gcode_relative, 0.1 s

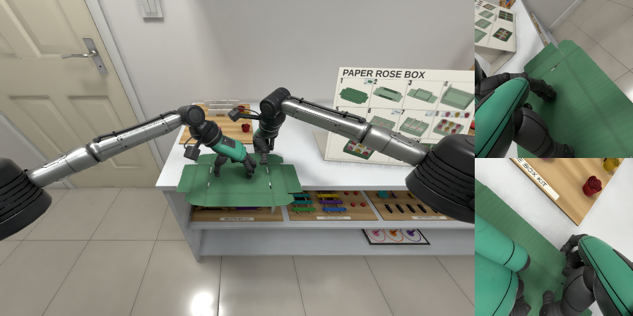R 625 -73 793, -37 -4 -93, 92 10 -37, 35, tips 15 14 109, 15 82 111, 6 44 74, -10 40 66, -22 39 59. L 564 15 798, 6 2 -100, 0 100 2, 83, tips 15 3 124, 23 -95 126, 7 -94 125, -10 -40 66, -22 -39 59. Base. Head 0 27. Camera 202 1 1192, 74 0 -67, 0 -100 0

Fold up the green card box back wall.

T1 G91 G1 X-2.1 Y-0.1 Z4.2 A-0.1 B-0.5 C0.0 S34.0
T2 G91 G1 X0.0 Y0.0 Z0.0 A0.0 B0.0 C0.0 S83.2
